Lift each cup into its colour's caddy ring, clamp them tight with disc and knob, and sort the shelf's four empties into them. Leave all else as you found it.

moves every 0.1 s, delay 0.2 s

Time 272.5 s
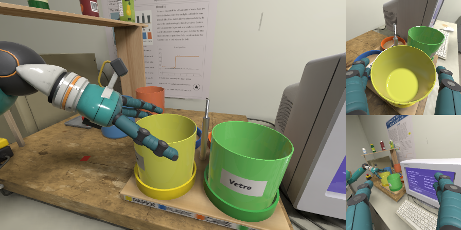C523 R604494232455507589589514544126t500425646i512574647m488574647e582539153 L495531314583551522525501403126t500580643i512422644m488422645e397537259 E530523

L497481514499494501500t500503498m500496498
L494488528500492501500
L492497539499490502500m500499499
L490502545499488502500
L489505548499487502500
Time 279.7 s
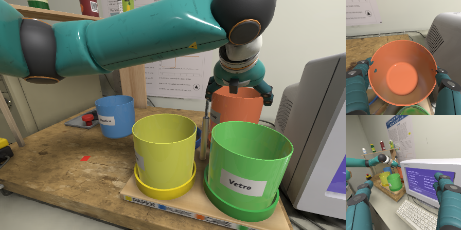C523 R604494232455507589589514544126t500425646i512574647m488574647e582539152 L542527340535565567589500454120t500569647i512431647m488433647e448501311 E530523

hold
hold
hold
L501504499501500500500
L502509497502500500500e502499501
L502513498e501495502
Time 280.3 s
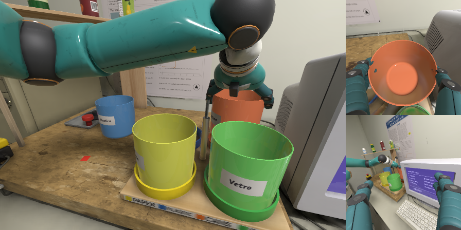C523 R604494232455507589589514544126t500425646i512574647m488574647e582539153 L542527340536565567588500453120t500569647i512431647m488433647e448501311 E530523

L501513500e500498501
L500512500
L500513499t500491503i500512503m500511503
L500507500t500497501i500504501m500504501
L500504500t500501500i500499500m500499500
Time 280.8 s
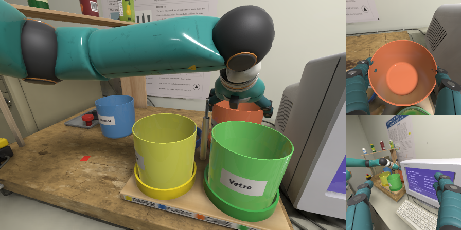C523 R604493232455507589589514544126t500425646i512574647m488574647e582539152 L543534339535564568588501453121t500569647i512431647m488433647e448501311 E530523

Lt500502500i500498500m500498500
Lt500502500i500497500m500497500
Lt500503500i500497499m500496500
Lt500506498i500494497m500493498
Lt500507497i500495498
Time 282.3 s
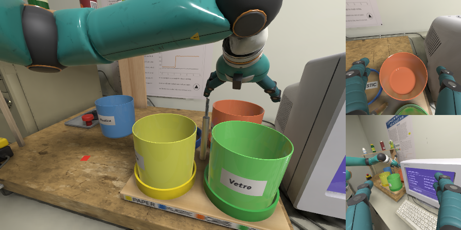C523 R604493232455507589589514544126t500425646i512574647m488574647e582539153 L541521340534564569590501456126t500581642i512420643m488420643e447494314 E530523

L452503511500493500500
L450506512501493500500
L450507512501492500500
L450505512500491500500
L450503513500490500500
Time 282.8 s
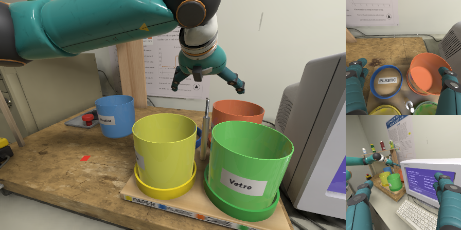C523 R604493232455507589589514544126t500425646i512574647m488574647e582539153 L517521345525563573594501467126t500583640i512418642m488418642e426493313 E530523

L450503513500490500500
L450502512500490500500
L450501511500490500500
L449499509501491500500
L448498507501491500500
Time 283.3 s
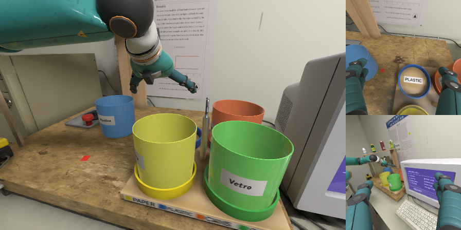C523 R604493232455507589589514544126t500425646i512574647m488574647e582539153 L489522352512563577599500484126t500583640i512418642m488418642e405488308 E530523

L448498506500492500500
L449499506500492500500
L455504509501492500500
L464510512501492500500
L477513512500494501500
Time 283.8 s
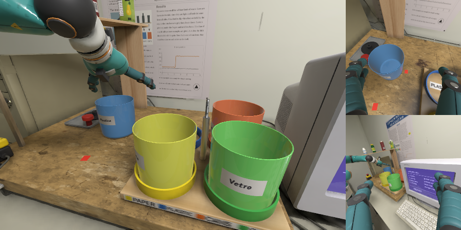C523 R604493232455507589589514544126t500425646i512574647m488574647e582539153 L460522356500562578600500500126t500583640i512418642m488418642e386475298 E530523

L489512510500495501500
L497508506
hold
L500500500
L500500500
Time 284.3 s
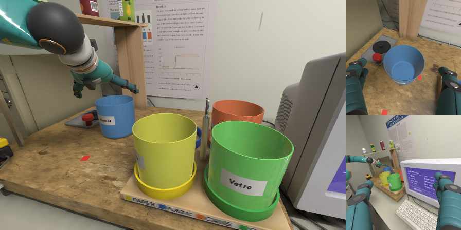C523 R604493232455507589589514544126t500425646i512574647m488574647e582539152 L452527361493562578600500509126t500583640i512418642m488418642e385476296 E530523

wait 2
L500505504t500498501m500502501
L500510507t500494503i500504502m500505502
L500516511t500498502i500501501m500502501
L500519513t500494503i500505502m500505502
L500520514t500488505i500509504m500509504
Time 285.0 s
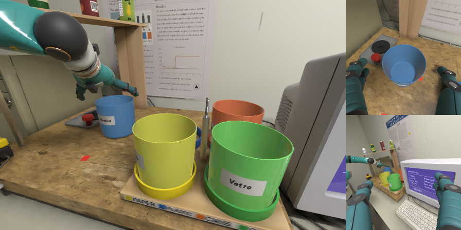C523 R604493232455507589589514544126t500425646i512574647m488574647e582539153 L452531364493562578600500509126t500580642i512420643m488421643e386479297 E530523

L499520514t500501500i500501500m500499500
L499517512t500494503i500507504m500506503
L499512508t500501500i500509502m500508501
L500507504t500498501i500509502m500503502
Lt500504498i500505500m500506500
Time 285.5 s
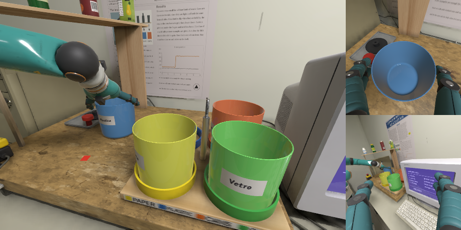C523 R604493232455507589589514544126t500425646i512574647m488574647e582539152 L451541371493562578600500509126t500573646i512429647m488429646e389486298 E530523

Lt500503499i500498500m500505500
Lm500504499
Lt500496502i500503501m500500501
Lt500488504i500509502m500504502
Lt500483505i500514503m500511503
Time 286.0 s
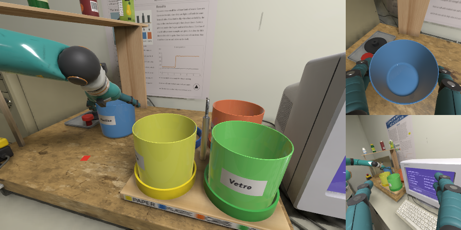C523 R604493232455507589589514544126t500425646i512574647m488574647e582539152 L451541371493562578600500509126t500576645i512430647m488433646e389486298 E530523

Lt500483505i500515503m500515503
Lt500486504i500516503
Lm500515503
L500499500
L500493500
L500487500500501500500
L502483500500503500500
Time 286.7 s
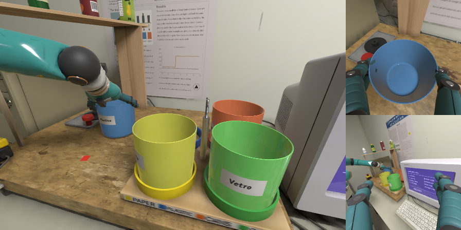C523 R604493232455507589589514544126t500425646i512574647m488574647e582539152 L451541371493562578600500509120t500570647i512432647m488434647e389485298 E530523

L506482498500504499500
L516481494500507499500
L527481490500509500500
L535481487500511501500
L540483485500513500500
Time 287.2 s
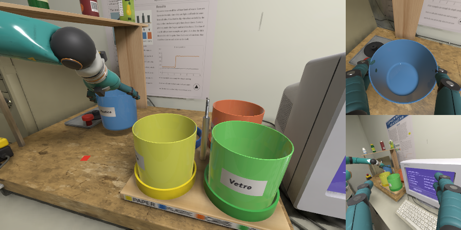C523 R604493232455507589589514544126t500425646i512574647m488574647e582539153 L457532369500562579600500500120t500570647i512432647m488434647e388481298 E530523

L543487483500515500500e512500509
L544490482500516500500
L544493482500515499500
L544496482500514499500
L544495482500512500500t500488503i500517503
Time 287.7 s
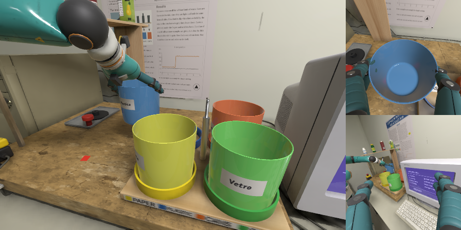C523 R604493232455507589589514544126t500425646i512574647m488574647e582539153 L480524360520562576597500474120t500570647i512432647m488434647e395483303 E530523

L543495482500511500500
L537500485500510500500
L528507488500509500500
L517511493500508499500
L507512497500506499500
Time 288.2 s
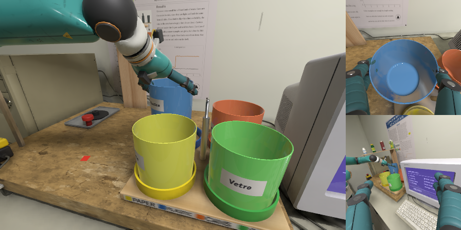C523 R604494232455507589589514544126t500425646i512574647m488574647e582539153 L502523351536562570589500454120t500571646i512433647m488435648e407489308 E530523

L502508499500503500500
hold
hold
hold
hold
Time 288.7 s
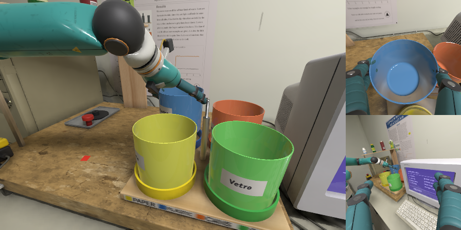C523 R604493232455507589589514544126t500425646i512574647m488574647e582539153 L505527350541562567586500448120t500571646i512433647m488435648e407491308 E530523

L500505498501500501500
L501510496502500502500
L501514497501500502500
L500514499
L499514500
L500512500t500491503i500512503m500510502
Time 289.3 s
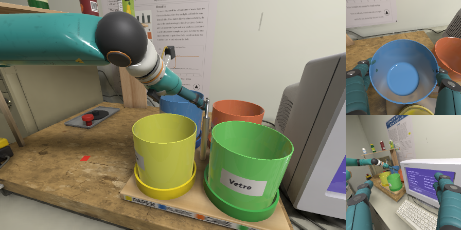C523 R604494232455507589589514544126t500425646i512574647m488574647e582539153 L506532349539562568585503448120t500571646i512433647m488435648e408494307 E530523

L500508500t500497501i500504501m500503501
Lt500501500i500499500m500499500
L500501500t500502500i500498500m500498500
Lt500503500i500497500m500497500
Lt500503499i500497500m500496500
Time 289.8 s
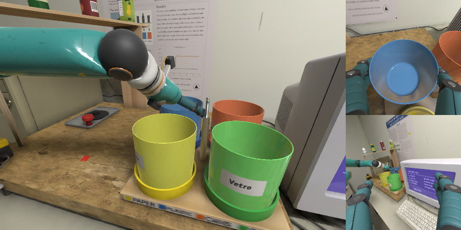C523 R604493232455507589589514544126t500425646i512574647m488574647e582539153 L506536349539561568586503448125t500574646i512431647m488433647e408496307 E530523

Lt500506497i500492498m500492498
Lm500493497
Lt500502499m500495498
Lm500497499
hold
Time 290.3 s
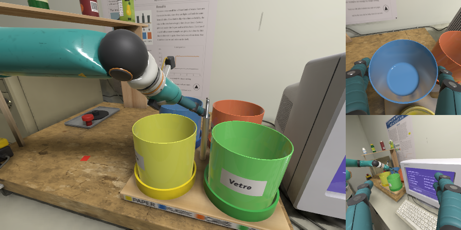C523 R604494232455507589589514544126t500425646i512574647m488574647e582539153 L506536349539562568586503448126t500580643i512422645m488424645e408496307 E530523

L500499500
L500494500
L500486500
L500476500
L500468500e500479506
L500464500
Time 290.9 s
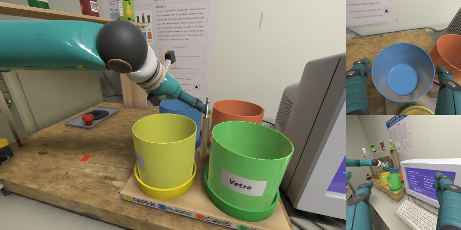C523 R604493232455507589589514544126t500425646i512574647m488574647e582539153 L506530349539561568586503448126t500579643i512422645m488422645e408493308 E530523

L500465500
L500473500
L500482501
L500491501
hold
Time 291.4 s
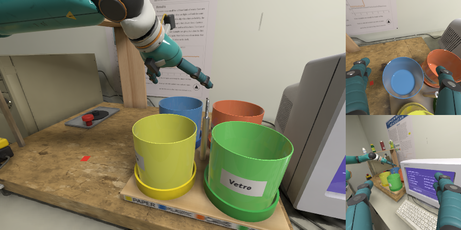C523 R604494232455507589589514544126t500425646i512574647m488574647e582539153 L505515349539562568585503448126t500579643i512422645m488422645e408484310 E530523

hold
hold
B501503499
B502509497
B505517495
B506521494
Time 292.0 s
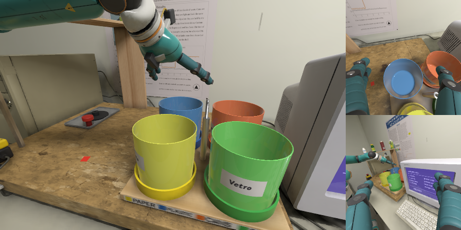C523 R604494232455507589589514544126t500425646i512574647m488574647e582539153 L505514349539561568585503448126t500579643i512422645m488422645e407483310 E530523

B506521494
B504515495
hold
hold
hold
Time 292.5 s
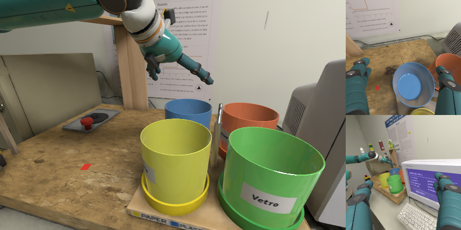C523 R604493232455507589589514544126t500425646i512574647m488574647e583539152 L506514349540562568585503448126t500579643i512422645m488422645e408483310 E530523

hold
hold
hold
hold
L500500500499497501500t500497502i500504502m500503502
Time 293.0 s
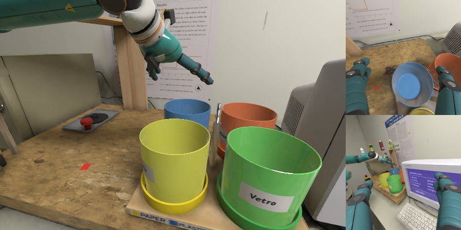C523 R604494232455507589589514544126t500425646i512574647m488574647e582539152 L506514349539562568585503448126t500579643i512422645m488422645e408483310 E530523

L498502503498494501500t500487502i500512502m500511502
L493508510497489501500t500486502i500514502m500514502
L487514516498485501500i500512500m500512500
L484517520499483500500t500492500i500511500m500511500
L482520522499482500500t500494500i500511500m500511500
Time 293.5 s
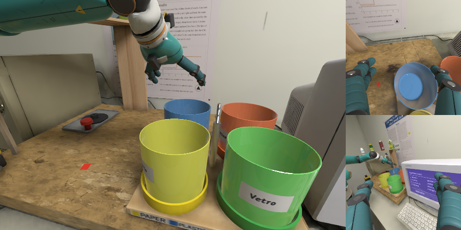C523 R604494232455507589589514544126t500425646i512574647m488574647e582539153 L502517353528564571592503462112t500565646i512436647m488436647e411486311 E530523

L479520524498482501500t500494500i500511500m500511500
L477520524497482501500t500494500i500511500m500511500
L475519525495482500500t500493500i500511500m500511500
L473518525494483500500t500492500i500511500m500511500
L470517526493483500500t500492500i500511500m500511500
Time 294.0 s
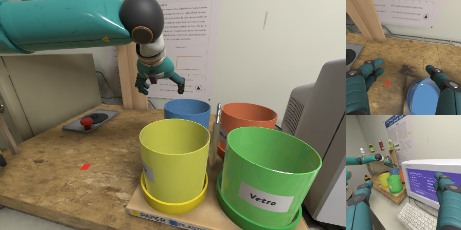C523 R604494232455507589589514544126t500425646i512574647m488574647e582539153 L490528366503569573600502495086t500555646i512453647m488453647e415491311 E530523

L469517526492484499500t500491500i500505500m500505500
L468517525491485498500t500491500i500505500m500505500
L466517525490485498500t500491500m500504500
L463516525490485497500t500491500
L460515525490486497500t500499499i500505499m500505499
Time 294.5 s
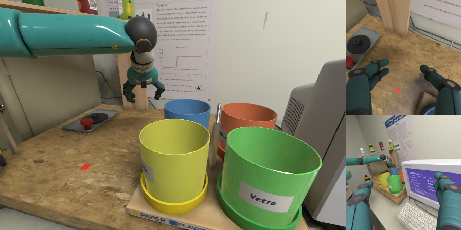C523 R604494232455507589589514544126t500425646i512574647m488574647e582539153 L472538380484580558597501525062t500542646i512463647m488463647e415491311 E530523

L456515522490489496500t500498499i500501499m500501499
L454513520491491496500t500498500
L451511516491494496500t500497500i500499500m500498500
L449509512492497496500
L448508509493499496500
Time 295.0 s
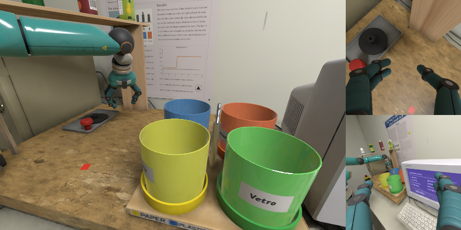C523 R604494232455507589589514544126t500425646i512574647m488574647e582539152 L448546391481590538590501543054t500537646i512465646m488466646e412490310 E530523

L448507506493500496500
L452506505492499495500
L459506505492497496500
L473505504493494496500
L486504502494493497500
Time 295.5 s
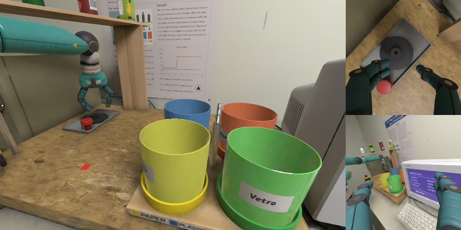C523 R604494232455507589589514544126t500425646i512574647m488574647e582539153 L421550394488596524589500545054t500536646i512465646m488465646e407487309 E530523

L495503501
hold
hold
hold
hold
L499505503t500495500i500505500m500505500
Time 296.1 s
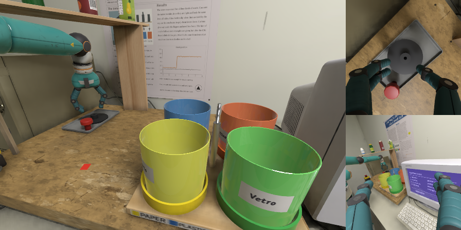C523 R604494232455507589589514544126t500425646i512574647m488574647e582539153 L418551395489598518586500551054t500536646i512465646m488465646e411487311 E530523

L499510506501500500500
L499516507502500501500t500495500
L499519508502500502500t500496499
L499518506502500501500t500497500i500503500m500503500
L499513504502500501500t500495500i500504500m500504500
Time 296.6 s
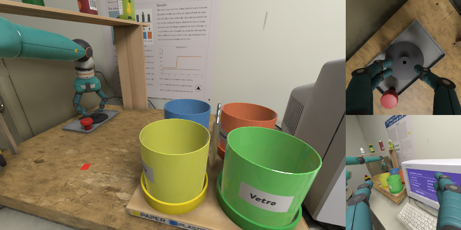C523 R604494232455507589589514544126t500425646i512574647m488574647e582539153 L417558398488597520586500551044t500531645i512470646m488469646e418490312 E530523

L499507502i500504500m500504500
L500502501t500495500i500504500m500504500
Lt500495500i500504500m500504500
Lt500495500i500504500m500504500
Lt500495500i500504500m500504500
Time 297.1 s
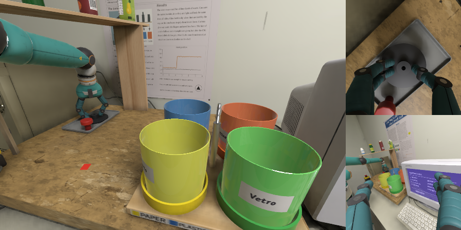C523 R604494232455507589589514544126t500425646i512574647m488574647e582539153 L417561399487597522586500551032t500524645i512475646m488474646e421491313 E530523

Lt500501500i500504500m500504500
Li500504501m500504501
Li500504501m500504501
Li500505500m500504500
Li500506500m500505500
Li500503500m500506500
Li500500499
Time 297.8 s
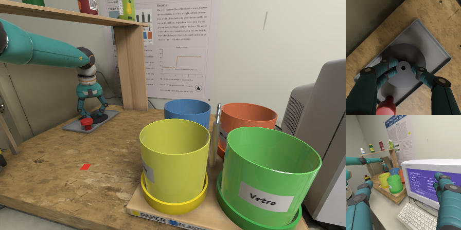C523 R604494232455507589589514544126t500425646i512574647m488574647e582539153 L417561399487597521586500551026t500524646i512483647m488481647e421491313 E530523

L501500500i500500499m500505500
L501494501t500498499i500503499m500502499
L500486501500502500500t500492498i500507498m500505498
L501481501501504500500t500490497i500508498m500506498
L505484500501506500500t500489497i500508498m500507498
